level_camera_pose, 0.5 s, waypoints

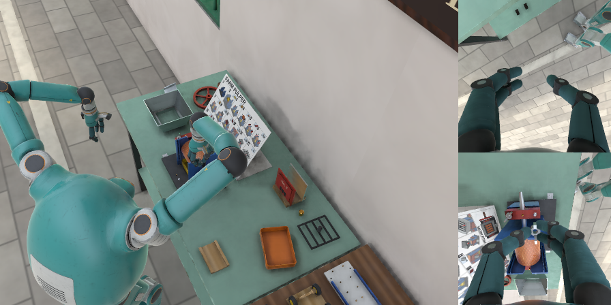R -64 1341 1050, 0 100 1, -89 0 -46, 6, tips 0 -14 145, 12 10 146, -12 10 146. L -529 1411 1240, 1 100 1, -5 1 -100, 39, tips 0 29 145, 12 -28 147, -12 -28 147. Base. Camera 1581, 3 77 63, 100 -4 0
R484835513500600501411500454006t500500500i500500500m500500500 L368853560501600501495501400039t500500500i500500500m500500500 B500500500

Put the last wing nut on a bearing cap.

R483842513500600500411500454000t500507497i500494497m500493497 L368853561500600500495500400040i500499500 B502500500
